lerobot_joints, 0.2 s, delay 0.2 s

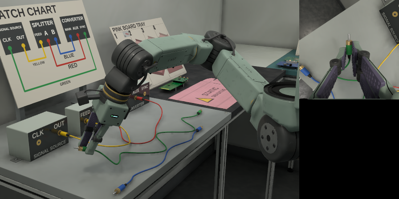R joints 53 109 -71 126 -89 86 33, 677 97 84, 45 2 -89, 62 -72 30, 11. Torso joints 570. Camera 233 886 489, 33 -89 -31, -94 -35 0
{"j1.pos": 53.4, "j2.pos": 109.1, "j3.pos": -70.8, "j4.pos": 126.2, "j5.pos": -89.3, "j6.pos": 85.9, "j7.pos": 33.1, "grip.pos": 9, "t1.pos": 569.5}

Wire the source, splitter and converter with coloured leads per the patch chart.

{"j1.pos": 51.6, "j2.pos": 110.0, "j3.pos": -74.6, "j4.pos": 122.0, "j5.pos": -94.3, "j6.pos": 85.4, "j7.pos": 47.7, "grip.pos": 0, "t1.pos": 569.5}
